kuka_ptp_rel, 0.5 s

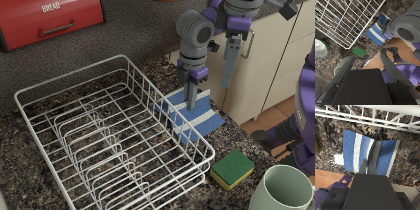R joints -43 36 98 -1 85 -6, 412 258 40, -6 5 -100, 75 -65 -8, 6. L joints 30 -2 69 4 83 -30, 343 366 272, 0 0 -100, 0 -100 0, 80. Torso joints 289. Camera 394 940 725, 11 -69 -72, -98 -20 4

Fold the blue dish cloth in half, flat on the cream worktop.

R: PTP_REL {A1 4.28, A2 -1.55, A3 -8.60, A4 18.09, A5 1.07, A6 -0.47}
R: GRIP(5.8)
L: PTP_REL {A1 -0.05, A2 -0.02, A3 -0.01, A4 -0.02, A5 -0.01, A6 0.04}
